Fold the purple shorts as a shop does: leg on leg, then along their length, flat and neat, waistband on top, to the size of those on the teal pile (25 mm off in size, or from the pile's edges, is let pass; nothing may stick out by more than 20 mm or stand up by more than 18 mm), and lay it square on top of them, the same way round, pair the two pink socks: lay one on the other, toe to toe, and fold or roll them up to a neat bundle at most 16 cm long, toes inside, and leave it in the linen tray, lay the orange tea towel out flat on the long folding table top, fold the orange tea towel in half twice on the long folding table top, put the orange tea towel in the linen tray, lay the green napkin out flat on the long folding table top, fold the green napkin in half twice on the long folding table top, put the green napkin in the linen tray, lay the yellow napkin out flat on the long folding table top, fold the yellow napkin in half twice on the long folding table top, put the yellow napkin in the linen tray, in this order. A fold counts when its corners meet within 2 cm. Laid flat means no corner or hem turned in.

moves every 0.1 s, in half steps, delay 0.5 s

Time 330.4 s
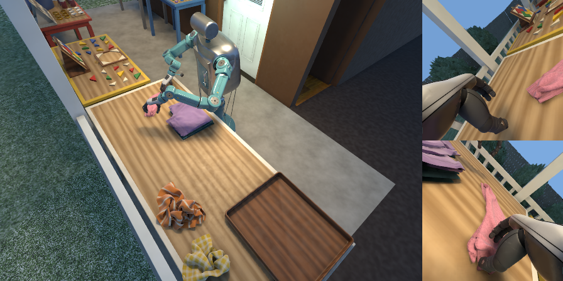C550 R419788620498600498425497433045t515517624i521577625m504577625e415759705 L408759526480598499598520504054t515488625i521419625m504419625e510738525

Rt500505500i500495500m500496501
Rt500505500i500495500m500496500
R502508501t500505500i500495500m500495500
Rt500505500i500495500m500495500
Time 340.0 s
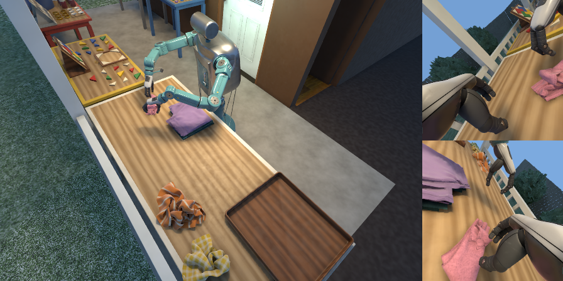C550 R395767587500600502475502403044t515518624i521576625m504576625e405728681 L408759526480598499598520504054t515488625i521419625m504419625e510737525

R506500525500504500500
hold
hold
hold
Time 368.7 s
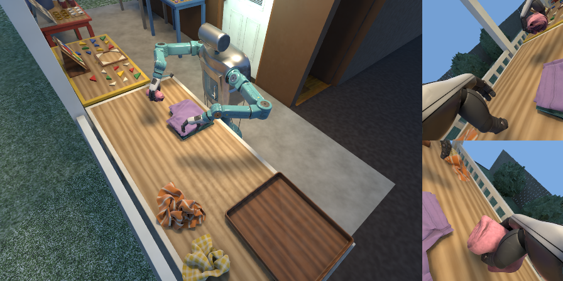C550 R414748546498600495454495411026t515526624i521567626m504567625e414712642 L476749474471596496595529514054t515488625i521419625m504419625e583717490

B500501501
B500501501
B500502501
B500504501
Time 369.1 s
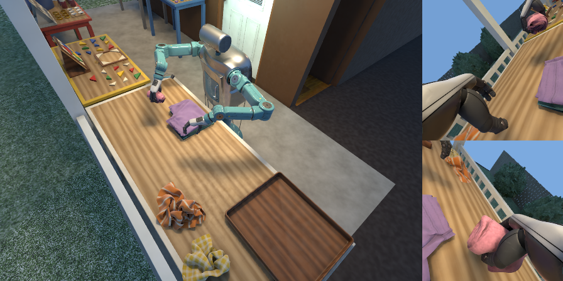C550 R415748543498600495455495411026t515526624i521567626m504567625e415712639 L478749471471596496594529515054t515488625i521419625m504419625e585717488

B500506502
B501507502
B501507503
B501508503
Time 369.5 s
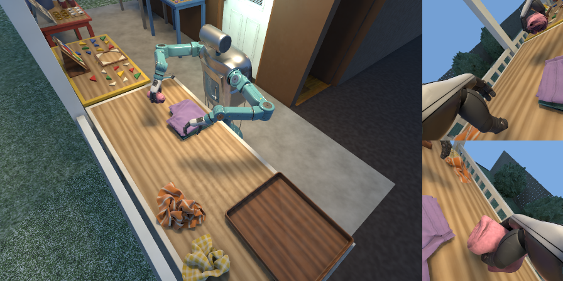C550 R415748543498600495455495411026t515526624i521567626m504567625e416712638 L478749471471596496594529515054t515488625i521419625m504419625e586717488

B501510504
B501510504
B501510504
B501510503
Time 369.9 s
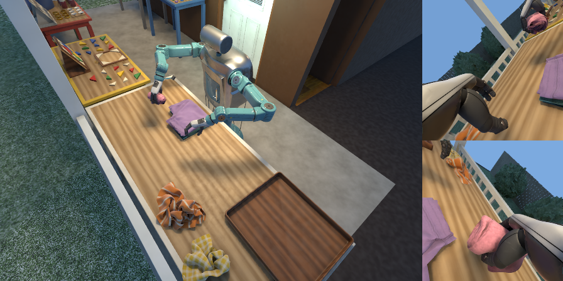C550 R417748539498600495456495410026t515526624i521567626m504567625e417712635 L481749468471596495594529516054t515488625i521419625m504419625e588717485

B501510503
B501509503
B501508503
B501508503
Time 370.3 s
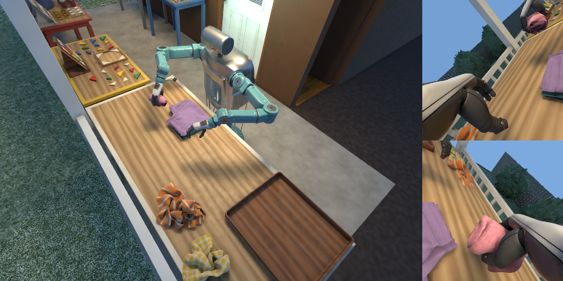C550 R420748534498600495457495410026t515526624i521567626m504567625e419712630 L484749463471596495594529517054t515488625i521419625m504419625e592717482

B500507503
B500505502
B500503501
hold
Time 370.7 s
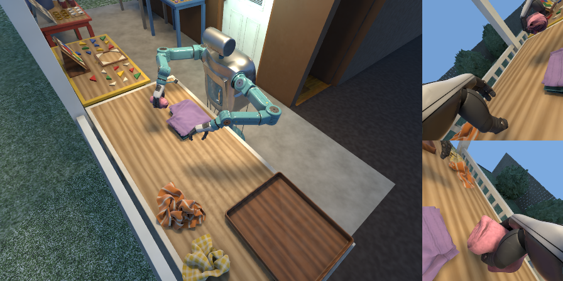C550 R423748529498600495458495410026t515526624i521567626m504567625e420712625 L488749459471596495594529518054t515488625i521419625m504419625e595717479

B500501500
B500502501
B501503501
B501504502
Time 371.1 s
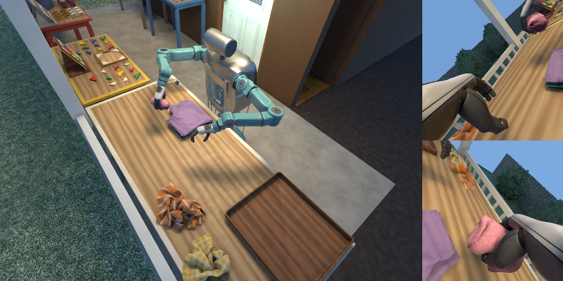C550 R425748527498600495458495409026t515526624i521567626m504567625e421712622 L490749457471596495594529518054t515488625i521419625m504419625e597717477

B501506502
B500507503
B500508503
B501509503
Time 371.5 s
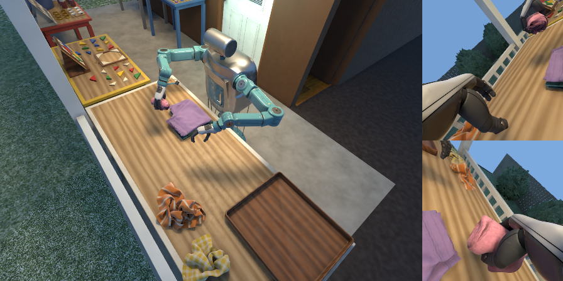C550 R425748526498600495458495409026t515526624i521567626m504567625e422712621 L490749456471596494594529518054t515488625i521419625m504419625e597717477

B501510503
B501510504
B501510504
B501510504
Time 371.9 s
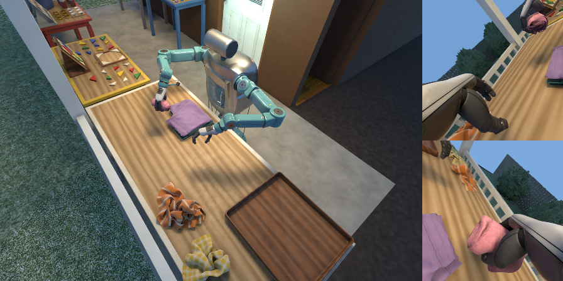C550 R427748522498600495459495409026t515526624i521567626m504567625e423712618 L493749453471596494594529519054t515488625i521419625m504419625e600717475

B501510503
B501509503
B501508503
B501507503
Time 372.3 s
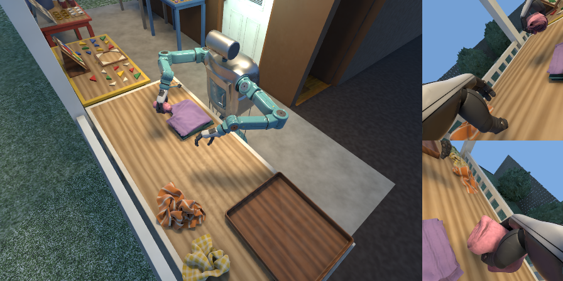C550 R430748517498600495460495408026t515526624i521567626m504567625e425712612 L497749449471596494593529520054t515488625i521419625m504419625e603717471

B501505502
B500504502
hold
B500501500
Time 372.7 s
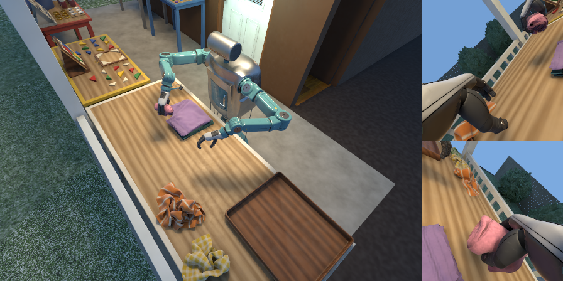C550 R433748512498600495461495408026t515526624i521567626m504567625e427712608 L500749445471596494593529521054t515488625i521419625m504419625e607717468

B500501500
B500502501
B501504502
B501506502
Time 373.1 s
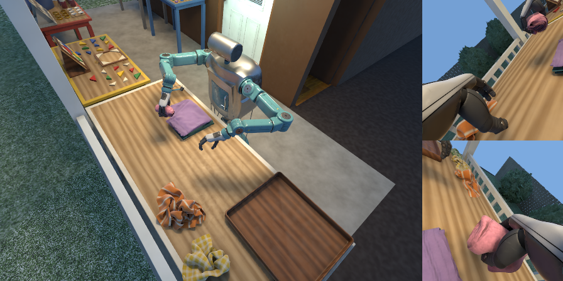C550 R435748510498600495461495408026t515526624i521567626m504567625e428712605 L502749443471596494593529522054t515488625i521419625m504419625e608717467

B501507502
B500508503
B501508503
B501509503
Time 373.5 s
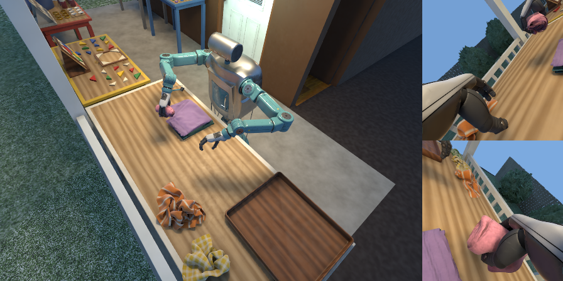C550 R435748509498600495462495408026t515526624i521567626m504567625e428712604 L503749442471596493593529522054t515488625i521419625m504419625e609717466

B501510503
B501510504
B501510504
B501510504
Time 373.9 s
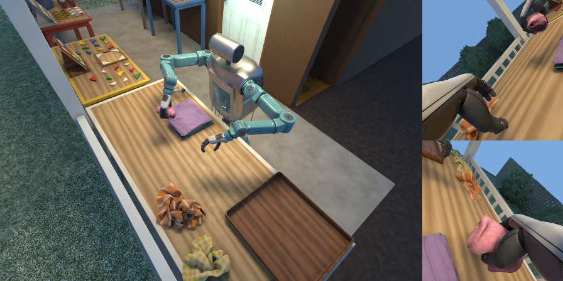C550 R438748505498600495462495407026t515526624i521567626m504567625e430712600 L506749439471596493593529522054t515488625i521419625m504419625e612717464

B501509503
B501508503
B500508503
B500507503
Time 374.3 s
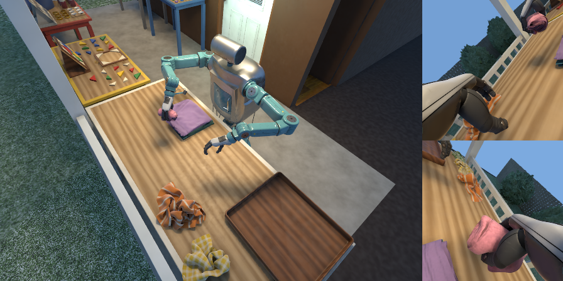C550 R441748500498600495463495407026t515526624i521567626m504567625e432712595 L510749434472596493593529524054t515488625i521419625m504419625e615717461

B501505502
B501503501
hold
B500501500
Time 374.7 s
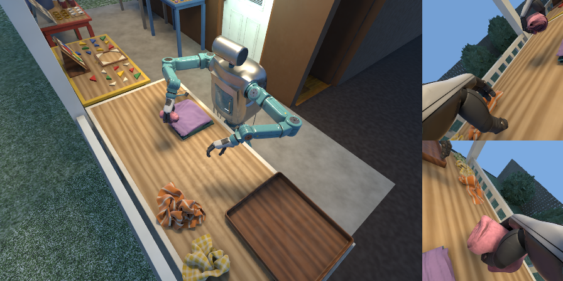C550 R444748496499600495464495407026t515526624i521567626m504567625e434712591 L513749431472596493592529524054t515488625i521419625m504419625e619717458

B500502501
B500503501
B500504502
B501506502
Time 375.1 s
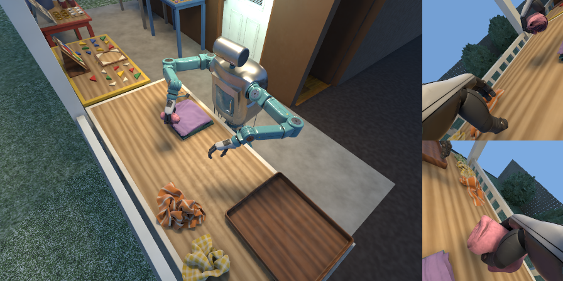C550 R445748494499600495465495407026t515526624i521567626m504567625e435712589 L515749429472596493592529525054t515488625i521419625m504419625e620717457

B501507502
B501508503
B501509504
B501510504
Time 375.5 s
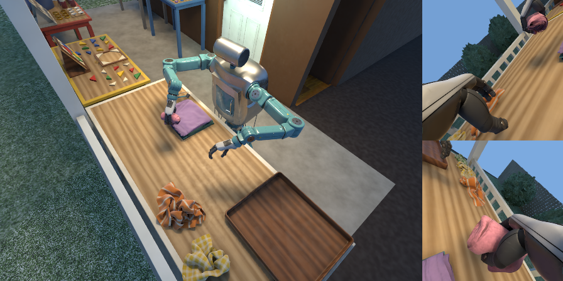C550 R446748493499600495465495406026t515526624i521567626m504567625e435712588 L516749428472596492592529525054t515488625i521419625m504419625e621717456

B501510503
B501510503
B501510504
B501510504
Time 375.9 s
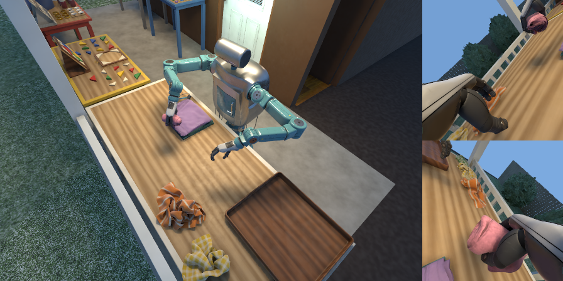C550 R448748489499600495466495406026t515526624i521567626m504567625e437712584 L519749425472596492592529526054t515488625i521419625m504419625e624717454

B500509503
B500508503
B501507503
B501506502
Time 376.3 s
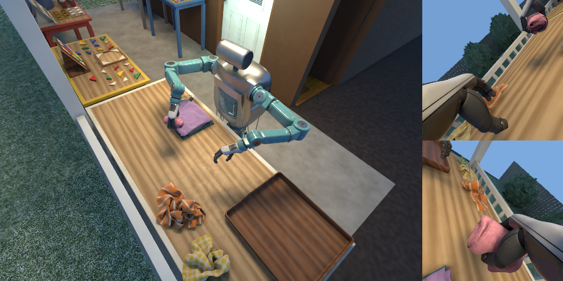C550 R452748484499600495467495406026t515526624i521567626m504567625e440712578 L523749421472596492592529527054t515488625i521419625m504419625e628717451

B501504501
B500502501
hold
B500501500
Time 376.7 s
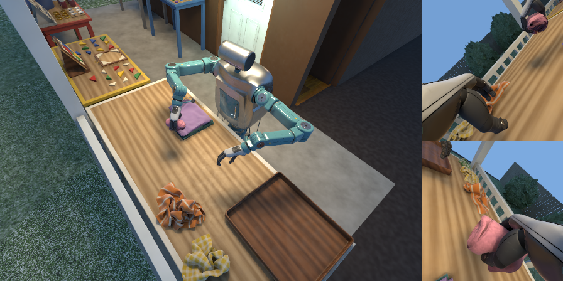C550 R455748480499600495468495405026t515526624i521567626m504567625e442712574 L527749417472596492591529528054t515488625i521419625m504419625e631717448

B500502501
B500504502
B501506502
B501507502
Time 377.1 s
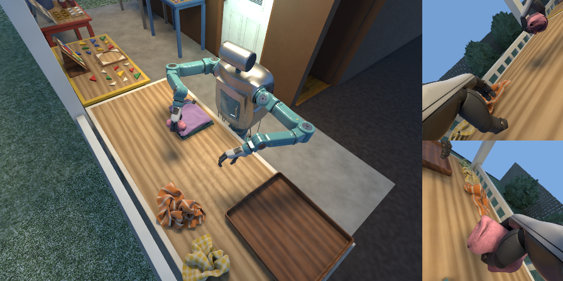C550 R456748478499600495468495405026t515526624i521567626m504567625e442712573 L528749416472596492591529528054t515488625i521419625m504419625e632717448

B501508503
B501508503
B501509503
B501510504
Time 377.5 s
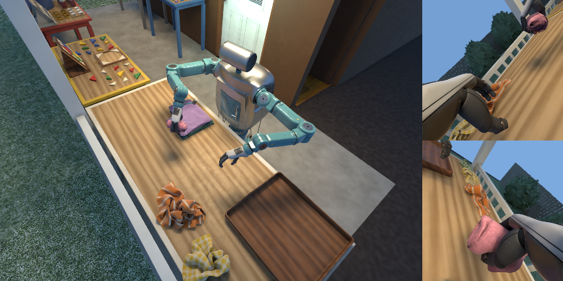C550 R457748477499600495468495405026t515526624i521567626m504567625e443712571 L530749415472596491591529528054t515488625i521419625m504419625e634717447

B501510504
B501510504
B501510503
B501509503
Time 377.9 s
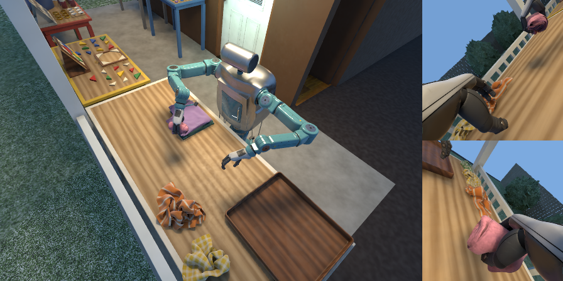C550 R460748473499600495469495405026t515526624i521567626m504567625e445712567 L533749411472596491591529529054t515488625i521419625m504419625e637717444

B501508503
B500508503
B500507502
B500505502
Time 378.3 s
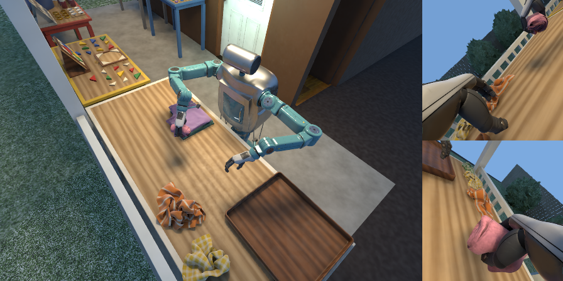C550 R464748468499600495470495405026t515526624i521567626m504567625e448712562 L538749407472596491591529530054t515488625i521419625m504419625e641717441

B501503502
hold
hold
B500501500
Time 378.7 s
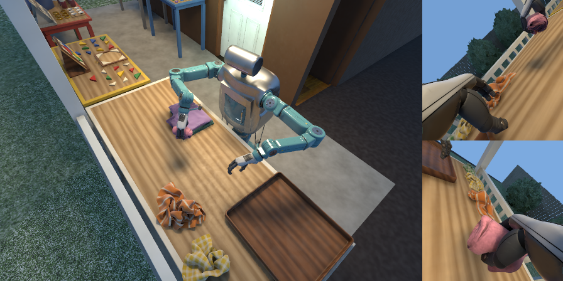C550 R467748464499600495471495404026t515526624i521567626m504567625e450712558 L541749404472596491590529531054t515488625i521419625m504419625e644717439

hold
B500502500
B500502501
B500503501
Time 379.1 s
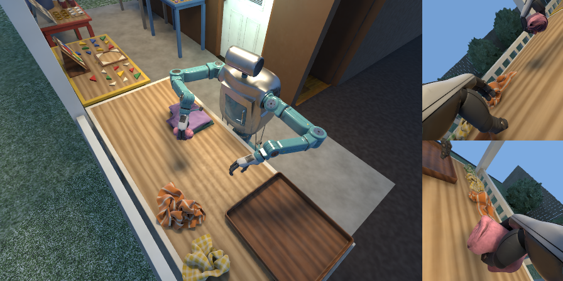C550 R467748463499600495472495404026t515526624i521567626m504567625e451712557 L542749403472596491590529531054t515488625i521419625m504419625e645717439

B500503501
B500504501
B501505502
B501505502
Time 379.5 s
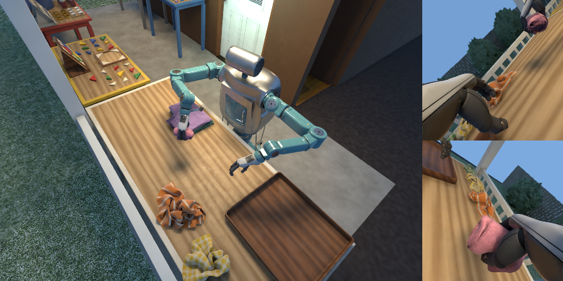C550 R468748462499600495472495404026t515526624i521567626m504567625e451712556 L543749403472596490590529531054t515488625i521419625m504419625e645717438

B501505502
B500506502
B500507503
B501507503
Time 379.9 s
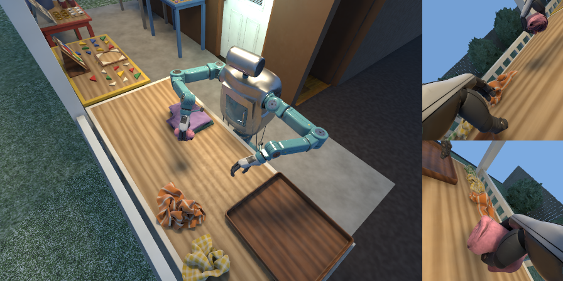C550 R469748461499600495472495404026t515526624i521567626m504567625e452712554 L544749401472596490590529532054t515488625i521419625m504419625e647717437

B501508503
B501508503
B501509503
B501509503
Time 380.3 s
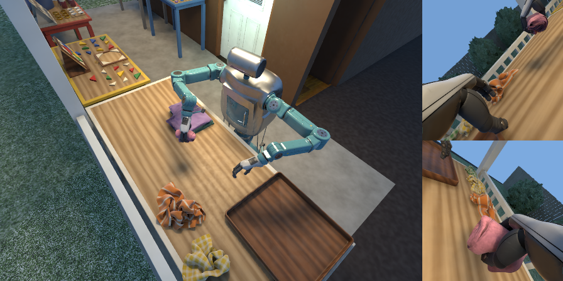C550 R472748458499600495473495404026t515526624i521567626m504567625e454712552 L547749399472596490590529532054t515488625i521419625m504419625e649717436

B501510503
B501510504
B501510504
B501511504
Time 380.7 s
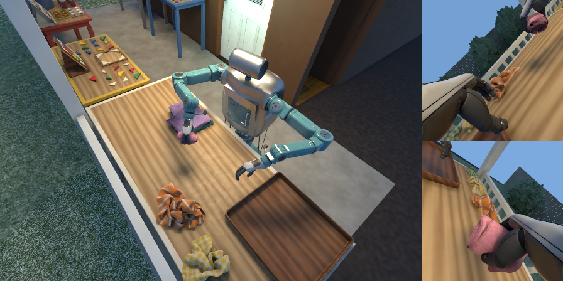C550 R475748454499600495474495404026t515526624i521567626m504567625e456712547 L551749396472596490590529533054t515488625i521419625m504419625e653717433

B501512504
B501512505
B501512505
B501513505
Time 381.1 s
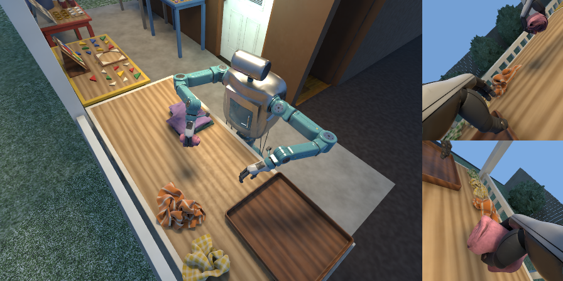C550 R479748449499600495475495403026t515526624i521567626m504567625e459712543 L555749392473596490589529534054t515488625i521419625m504419625e657717431

B501513504
B501513505
B502514505
B502515505
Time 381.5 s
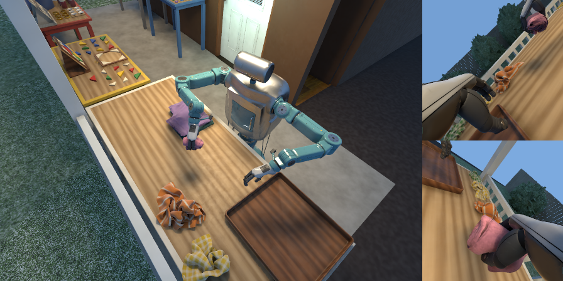C550 R483748444499600495476495403026t515526624i521567626m504567625e462712537 L561749387473596489589529536054t515488625i521419625m504419625e662717428

B501515505
B501515506
B501515506
B502515506
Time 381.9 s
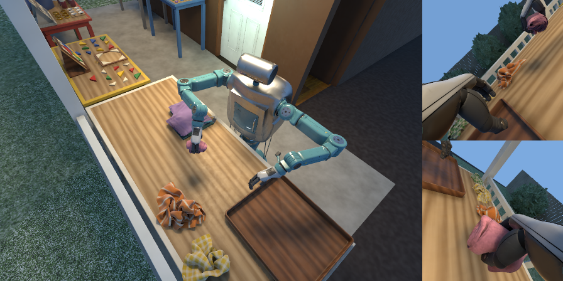C550 R489748438499600495477495403026t515526624i521567626m504567625e466712530 L567749383473596489588529537054t515488625i521419625m504419625e667717424

B502515506
B502516506
B501517506
B501517506
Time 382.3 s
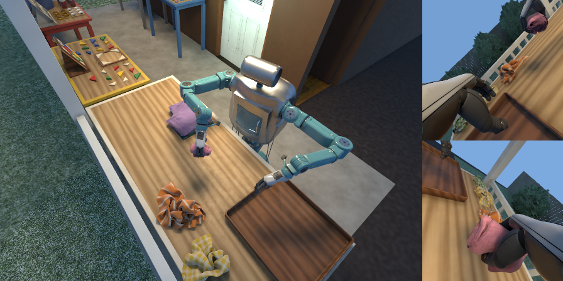C550 R495748431499600495479495402026t515526624i521567626m504567625e471712523 L574749377473596488588529538054t515488625i521419625m504419625e674717420

B501516506
B502516506
B502517506
B502518506
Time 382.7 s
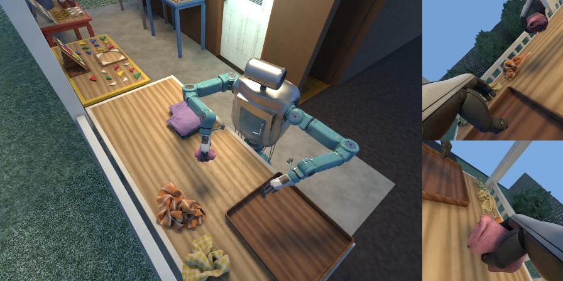C550 R501748424499600495481495402026t515526624i521567626m504567625e476712516 L581749371473596488587529540054t515488625i521419625m504419625e680717417

B502518506
B502517506
B501517507
B501518507
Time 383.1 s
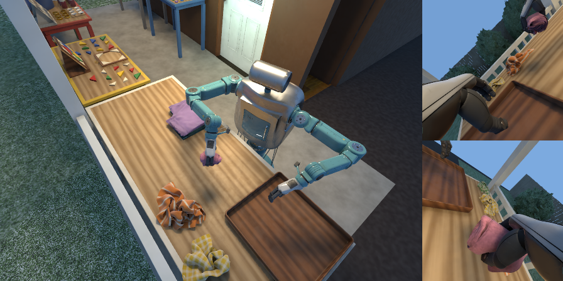C550 R508748416499600495483495402026t515526624i521567626m504567625e481712508 L589749366474596487586529541054t515488625i521419625m504419625e687717413

B502518507
B502518506
B502517506
B501517506
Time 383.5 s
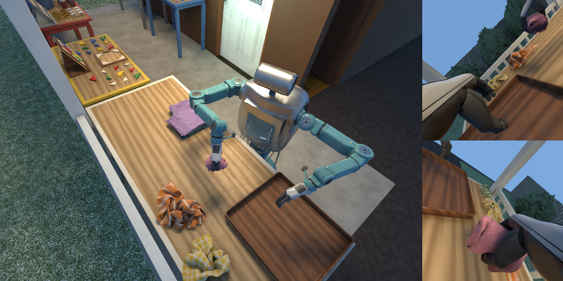C550 R516748409500600495485495401026t515526624i521567626m504567625e487712500 L598749360474596487585529543054t515488625i521419625m504419625e695717409

B501518507
B502518507
B502518507
B502518506
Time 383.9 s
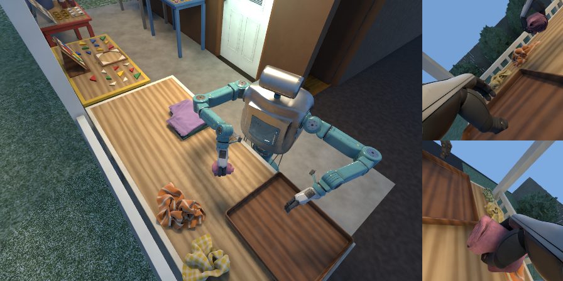C550 R524748401500600495487495401026t515526624i521567626m504567625e493712492 L606749354474596486584529545054t515488625i521419625m504419625e703717405

B502518506
B502517506
B501517507
B501517507
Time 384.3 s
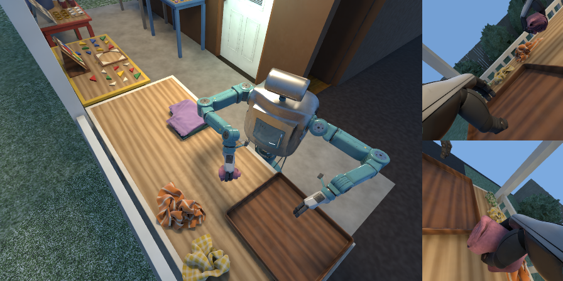C550 R532748394500600495489495401026t515526624i521567626m504567625e499712484 L616749348474596486583529547054t515488625i521419625m504419625e711717401

B501517506
B502517506
B502517506
B502516506
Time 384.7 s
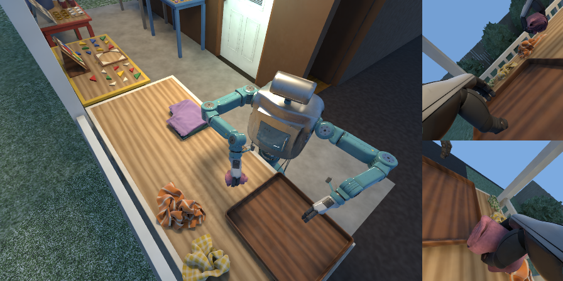C550 R540748387500600495491495401026t515526624i521567626m504567625e505712476 L624749343475596485583529548054t515488625i521419625m504419625e718717398

B501516506
B501516506
B502516506
B502515506
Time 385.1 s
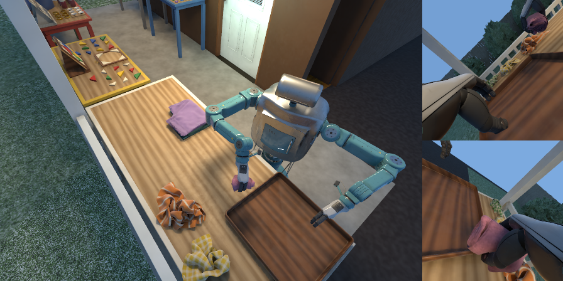C550 R547748381500600495492495400026t515526624i521567626m504567625e511712469 L633749338475596485582529550054t515488625i521419625m504419625e726717394

B501515505
B501515505
B501515505
B502514506
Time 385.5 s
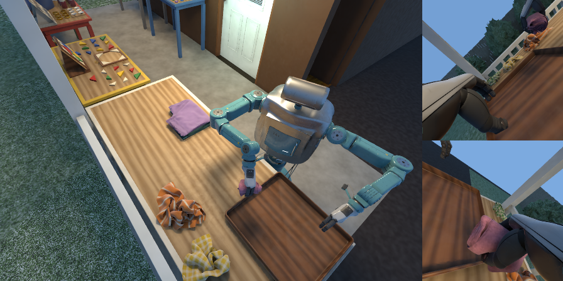C550 R555748375500600495494495400026t515526624i521567626m504567625e517712462 L641749334475596484581529551054t515488625i521419625m504419625e733717392

B502514505
B501513505
B501513505
B501513505
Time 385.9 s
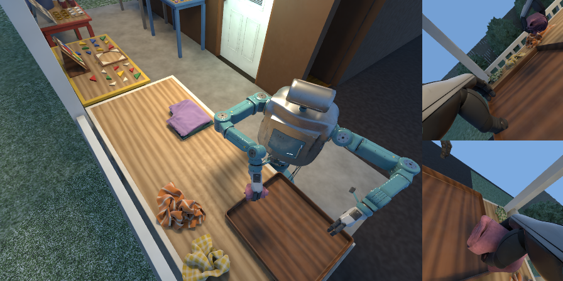C550 R562748369500600495496495400026t515526624i521567626m504567625e523712456 L649749330475596484580529553054t515488625i521419625m504419625e740717389

B501512504
B501512504
B501511504
B501511504
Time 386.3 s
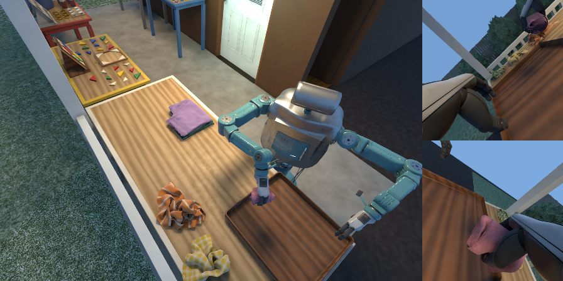C550 R569748364500600495497495400026t515526624i521567626m504567625e528712450 L656749326476596484579529554054t515488625i521419625m504419625e746717387

B501510504
B501510504
B501510504
B501509503
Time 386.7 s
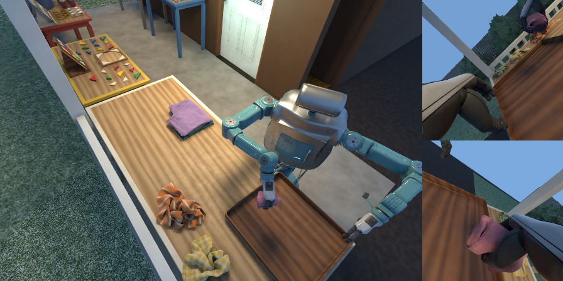C550 R574748360500600495499495400026t515526624i521567626m504567625e533712446 L662749323476596483578529555054t515488625i521419625m504419625e752717385

B501509503
B501508503
B501507503
B501507503
